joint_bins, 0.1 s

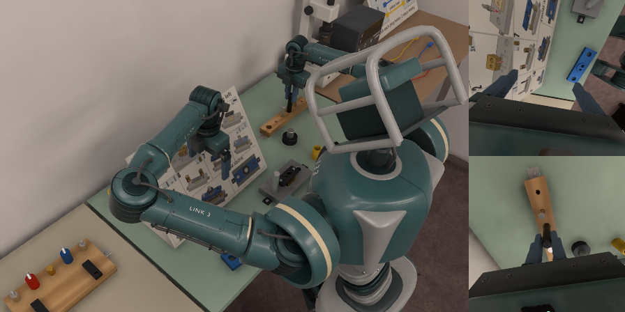R joints 79 49 -79 64 -98 90 -80, 561 -394 89, 0 0 -100, -100 -8 0, 18. L joints 112 38 -97 110 -72 90 -14, 405 129 231, 0 0 -100, -100 -8 0, 110. Torso joints 424. Base. Camera -219 629 1066, 51 -49 -71, -68 -73 1

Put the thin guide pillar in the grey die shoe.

129 128 128 128 128 129 128 1 128 128 128 128 128 128 128 255 128 128 128 128
